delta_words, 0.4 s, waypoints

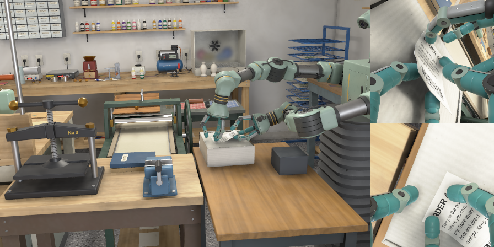R 103 524 1661, -22 97 -1, 97 22 1, 36, tips 0 -26 146, 23 13 147, -23 13 147. L 200 514 1662, -94 34 -1, -34 -94 0, 29, tips 0 22 147, 19 -11 147, -21 -12 147. Base. Camera 622, -1 27 96, 100 3 0

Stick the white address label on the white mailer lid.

R down 2 near 1 tipaway 0 close 1t500500500i498501500m500499500 L right 5 up 2 close 1t500501500i501500500m501500500 B500500500
